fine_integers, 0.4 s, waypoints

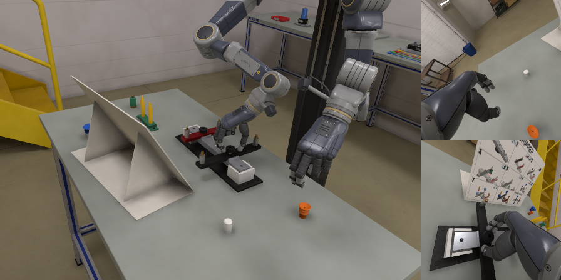R 377 75 83, 0 0 -100, 85 -52 0, 37, tips 15 20 124, 24 72 125, 6 72 125, -10 41 61, -22 39 56. L 421 398 195, 0 0 -100, -97 -24 0, 44, tips 15 -17 124, 23 -76 126, 6 -76 125, -10 -40 66, -21 -39 59. Base. Camera 962 792 635, -50 -71 -50, -83 55 5
37693,7467,8317,-27386,-15392,57,3681,1540,2042,12422,2399,7198,12509,623,7247,12512,-1000,4085,6136,-2181,3929,5584,42104,39828,19502,24730,-19343,38,4402,1536,-1722,12448,2341,-7643,12587,580,-7603,12502,-996,-3993,6580,-2114,-3898,5925,0,0,0

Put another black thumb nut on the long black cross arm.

37811,7495,8293,-17749,-25928,-43,3705,1541,2062,12423,2395,7253,12504,645,7256,12511,-1004,4205,6441,-2081,3929,5984,42138,39863,19480,24733,-19343,24,4457,1550,-1776,12437,2386,-7683,12586,580,-7683,12499,-1000,-3999,6598,-2110,-3889,5849,5,2,0
